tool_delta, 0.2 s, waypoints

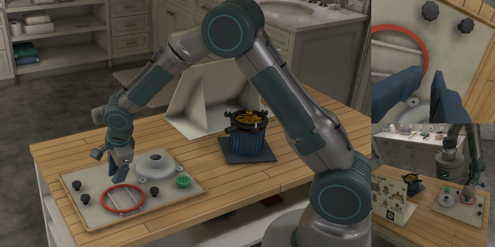R -189 739 1043, -15 95 27, -47 -31 83, 17. Camera 805, 1 48 88, 100 -2 0

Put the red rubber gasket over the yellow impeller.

R500495522500500499500
